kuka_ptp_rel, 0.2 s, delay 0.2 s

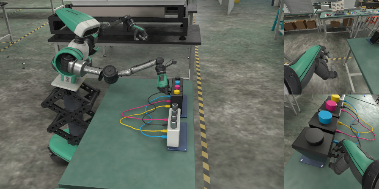R joints 91 13 -57 46 26 -100 126, 746 -219 856, 38 13 -91, -12 -97 -19, 0, tips 14 36 105, 18 58 107, 6 45 62, -10 43 56, -22 42 51. L joints 105 93 -64 121 99 -65 54, 493 293 1044, 12 -54 -84, -98 -21 0, 18, tips 17 -24 107, 17 -70 108, 6 -43 74, -10 -40 66, -21 -39 60. Torso joints 146. Base. Camera 799 -1887 1754, -12 87 -48, 99 13 -3

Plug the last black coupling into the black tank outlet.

R: PTP_REL {A1 -0.14, A2 0.32, A3 0.06, A4 0.73, A5 0.02, A6 -0.32, A7 0.15}
R: GRIP(3.3)
R: SET_thumb({thumb_x 0.5, thumb_y -2.6, thumb_z 0.2})
R: SET_index({index_x 0.0, index_y 2.1, index_z 0.1})
L: PTP_REL {A1 0.08, A2 0.19, A3 0.08, A4 0.20, A5 0.10, A6 -0.02, A7 0.03}
L: GRIP(18.6)
